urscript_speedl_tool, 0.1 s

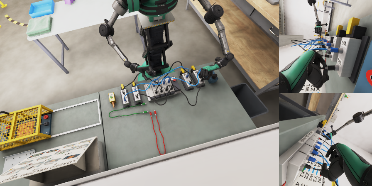R 15 874 566, 47 17 -87, 88 -7 46, 10, tips 17 29 106, 18 65 107, 6 43 74, -10 40 66, -21 39 59. L 398 901 549, -30 71 -64, 95 25 -17, 0, tips 14 -35 108, 19 -51 106, 6 -45 63, -10 -43 55, -22 -42 50. Base. Camera 992, -8 89 45, 100 9 0

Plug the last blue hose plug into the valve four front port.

speedl(in_tool([0.000, 0.000, 0.000, 0.00, 0.00, 0.00]), a=5) # right
rq_move(229) # right
set_thumb([0.000, 0.000, 0.000]) # right
set_index([0.000, 0.000, 0.000]) # right
set_middle([0.000, 0.000, 0.000]) # right
set_ring([0.000, 0.000, 0.000]) # right
set_little([0.000, 0.000, 0.000]) # right
speedl(in_tool([0.000, 0.000, 0.000, 0.00, 0.00, 0.00]), a=5) # left
rq_move(255) # left
set_thumb([0.000, 0.000, 0.000]) # left
set_index([0.000, 0.000, 0.000]) # left
set_middle([0.000, 0.000, 0.000]) # left
set_ring([0.000, 0.000, 0.000]) # left
set_little([0.000, 0.000, 0.000]) # left
set_base([0.000, 0.000, 0.00])
